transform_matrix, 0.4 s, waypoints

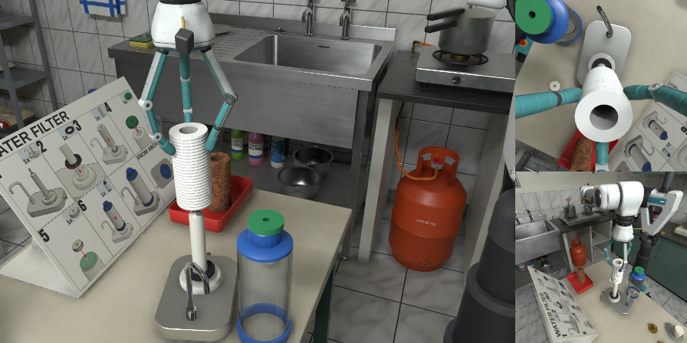R 510 97 305, 0 0 -100, 100 -6 0, 50, tips 0 -29 199, 28 17 199, -27 17 199. Camera 229 685 618, 25 -83 -49, -96 -29 0
matrix: 0.063 0.998 0.000 0.510 0.998 -0.063 0.000 0.097 0.000 0.000 -1.000 0.305; gripper: 0.050; thumb: 0.000 -0.029 0.199; index: 0.028 0.017 0.199; middle: -0.027 0.017 0.199

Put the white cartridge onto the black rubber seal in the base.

matrix: 0.063 0.998 0.000 0.510 0.998 -0.063 -0.001 0.097 -0.001 0.000 -1.000 0.293; gripper: 0.035; thumb: 0.000 -0.011 0.194; index: -0.001 0.002 0.190; middle: -0.001 0.002 0.190
